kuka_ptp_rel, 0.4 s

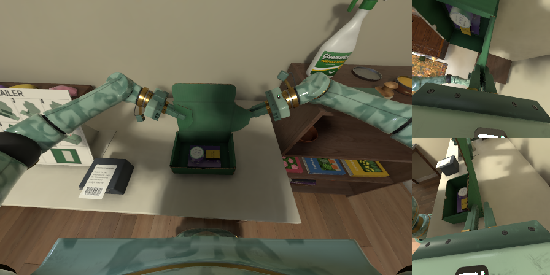R joints 79 54 -81 89 -63 65 -89, 531 -160 949, 3 85 -53, 100 -6 -6, 13. L joints 70 42 -67 85 144 -73 -46, 527 90 945, -8 -86 -50, 100 -5 -8, 7. Torso joints 290. Base. Head 0 54. Camera 158 0 1316, 58 0 -81, 0 -100 0

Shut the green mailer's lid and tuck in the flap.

R: PTP_REL {A1 -0.79, A2 1.95, A3 -1.43, A4 7.18, A5 1.98, A6 -6.84, A7 3.42}
R: GRIP(34.6)
L: PTP_REL {A1 0.11, A2 0.05, A3 0.03, A4 0.10, A5 0.03, A6 -0.04, A7 0.12}
L: GRIP(0.4)
SET_torso({t1 -0.9})
